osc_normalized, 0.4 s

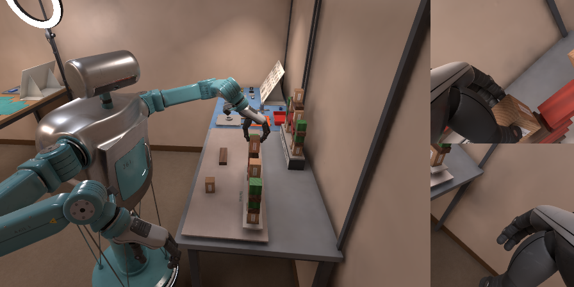R 454 -370 203, 1 0 -100, 98 21 1, 53, tips 15 13 124, 21 81 125, 4 81 125. L 603 179 246, 0 0 -100, -99 -15 0, 35, tips 15 -23 124, 21 -72 125, 4 -73 125. Base. Camera 698 -674 729, -25 82 -51, 96 28 -3

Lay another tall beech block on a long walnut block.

[0.000, 0.000, 0.000, 0.000, 0.000, 0.000, -0.10, 0.000, 0.000, 0.000, 0.000, 0.000, 0.000, 0.000, 0.000, 0.000, 0.001, -0.001, -0.107, -0.014, 0.008, 0.009, 0.57, 0.000, 0.000, 0.000, 0.000, 0.000, 0.000, 0.000, 0.000, 0.000, 0.000, 0.000, 0.000]
